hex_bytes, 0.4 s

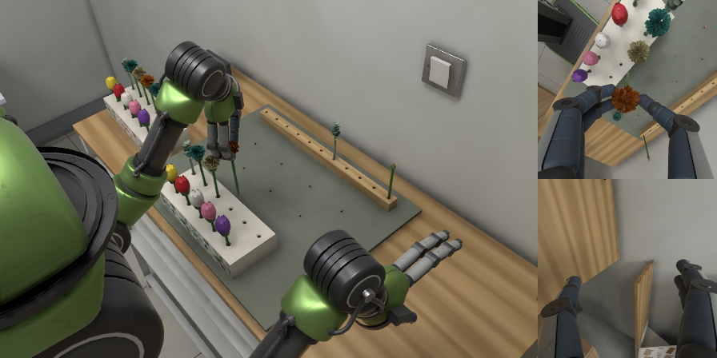R 186 675 438, 73 47 50, 34 -88 33, 126, tips 0 -75 146, 12 74 147, -12 74 147. L -135 667 772, 1 100 1, 28 -1 96, 29, tips 0 23 145, 12 -24 146, -12 -24 146. Base. Camera 909, -6 70 71, 100 8 0

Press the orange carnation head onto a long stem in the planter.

8008008058008008000008008008008008008008008008008187C07FF800800800E35800800800800800800800800800800800800
